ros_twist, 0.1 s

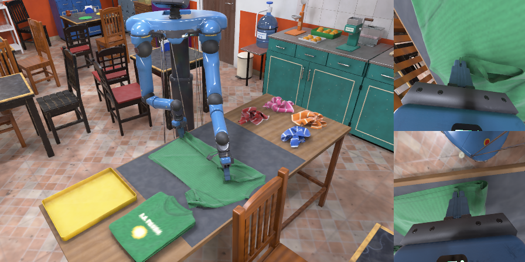R 305 14 833, 10 10 -99, -71 70 0, 3. L 745 295 843, 43 12 -89, -89 -9 -44, 3. Base. Camera 1965 186 1981, -83 -3 -56, -2 100 -3

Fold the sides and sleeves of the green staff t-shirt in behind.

right_twist: {linear: {x: 0.000, y: 0.000, z: 0.000}, angular: {x: 0.00, y: 0.00, z: 0.00}}
right_gripper: {position: 0.000}
left_twist: {linear: {x: -0.005, y: 0.003, z: 0.003}, angular: {x: 0.00, y: 0.00, z: 0.00}}
left_gripper: {position: 0.000}
cmd_vel: {linear: {x: 0.000, y: 0.000}, angular: {z: 0.00}}
